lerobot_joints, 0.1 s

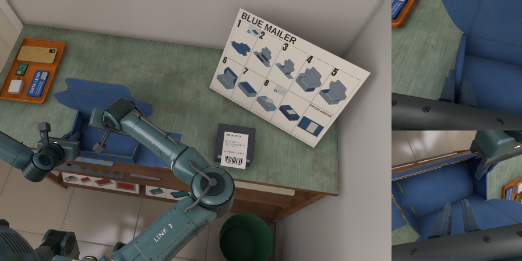R joints 83 40 -96 101 91 -54 55, 480 -70 126, 12 45 -88, -8 89 45, 19. L joints 89 12 -131 111 -154 77 128, 465 55 46, 73 4 -68, 4 -100 -2, 8. Torso joints 416. Base. Camera 156 -402 984, 40 7 -92, 19 -98 1
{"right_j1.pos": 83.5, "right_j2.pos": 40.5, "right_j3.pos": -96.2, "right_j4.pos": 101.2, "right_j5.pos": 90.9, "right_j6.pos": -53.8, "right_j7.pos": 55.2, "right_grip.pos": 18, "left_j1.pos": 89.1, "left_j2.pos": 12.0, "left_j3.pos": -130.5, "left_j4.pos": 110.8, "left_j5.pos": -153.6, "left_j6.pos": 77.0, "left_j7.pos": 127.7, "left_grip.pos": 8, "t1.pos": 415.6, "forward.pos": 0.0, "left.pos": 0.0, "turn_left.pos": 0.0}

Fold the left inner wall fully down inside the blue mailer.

{"right_j1.pos": 84.3, "right_j2.pos": 49.0, "right_j3.pos": -98.5, "right_j4.pos": 111.1, "right_j5.pos": 79.9, "right_j6.pos": -51.4, "right_j7.pos": 60.7, "right_grip.pos": 20, "left_j1.pos": 88.8, "left_j2.pos": 11.7, "left_j3.pos": -130.8, "left_j4.pos": 110.6, "left_j5.pos": -153.0, "left_j6.pos": 77.3, "left_j7.pos": 127.3, "left_grip.pos": 0, "t1.pos": 418.0, "forward.pos": 0.1, "left.pos": 0.1, "turn_left.pos": 0.0}
